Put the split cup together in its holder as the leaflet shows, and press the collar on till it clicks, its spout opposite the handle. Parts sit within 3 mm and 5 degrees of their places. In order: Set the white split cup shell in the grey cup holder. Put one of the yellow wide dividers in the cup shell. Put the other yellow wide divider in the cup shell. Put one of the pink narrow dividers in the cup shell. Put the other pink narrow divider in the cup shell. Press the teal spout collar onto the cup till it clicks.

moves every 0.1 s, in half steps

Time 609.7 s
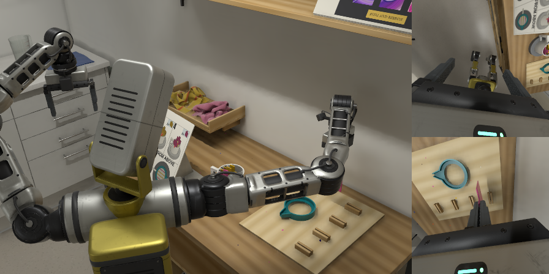C530 R595711559500600500575500567002e570674493 L396645548500600500598500517110e352624502

R411490534501496502500
R407490536500496500500
R406490538500496500500
R406490538
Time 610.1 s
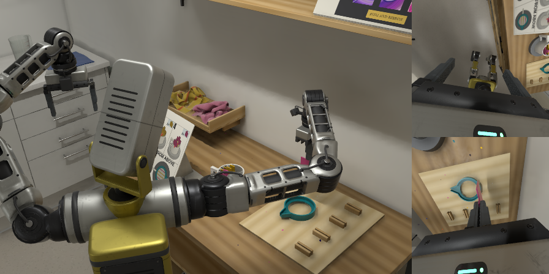C530 R577709566501600500573499569002e569675498 L396645548500600500598500517110e352624502

R407488539499496503500
R407488539
R406490538500496500500
R406492538500496500500
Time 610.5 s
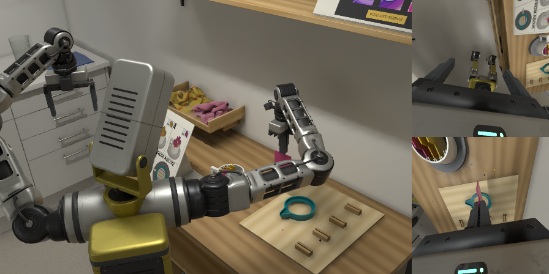C530 R554706575500600500571500571002e566677509 L396645548500600500598500517110e352624502

R404490539500496500500
R401490538500496500500e468498562
R402490535500496500500e464494560
R405492536501496502500e462488557 Le502500499
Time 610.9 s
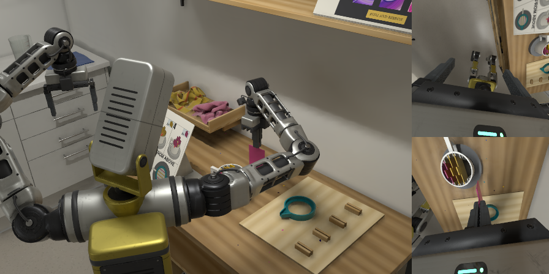C530 R532704584501600500569500573002e559677523 L396645548500600500598500517110e352624502

R414496532e463482547
R425498528e468478536
R451510516e480482522
R478520507e494496506
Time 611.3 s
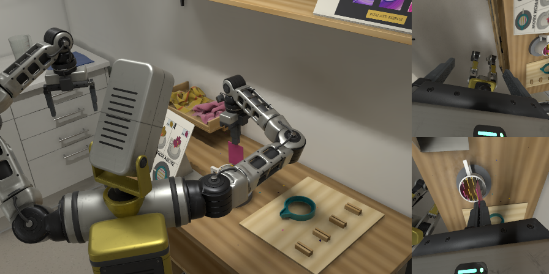C530 R517704589500600500568500573002e552673531 L396645548500600500598500517110e352624502

R494516501
R500506500
hold
hold
